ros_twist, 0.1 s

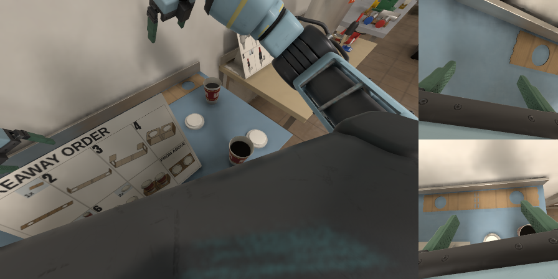R 677 -71 331, 50 30 -81, 53 -85 1, 110. L 511 435 127, 29 -8 -95, 42 -89 20, 110. Base. Head -19 59. Camera 156 -23 522, 49 -17 -86, -33 -94 0

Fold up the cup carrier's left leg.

right_twist: {linear: {x: 0.000, y: 0.000, z: 0.000}, angular: {x: 0.00, y: 0.00, z: 0.00}}
right_gripper: {position: 0.110}
left_twist: {linear: {x: 0.024, y: -0.002, z: -0.006}, angular: {x: 0.19, y: -0.02, z: -0.09}}
left_gripper: {position: 0.110}
cmd_vel: {linear: {x: 0.000, y: 0.000}, angular: {z: 0.00}}
head: {pan: 0.00, tilt: 0.00}
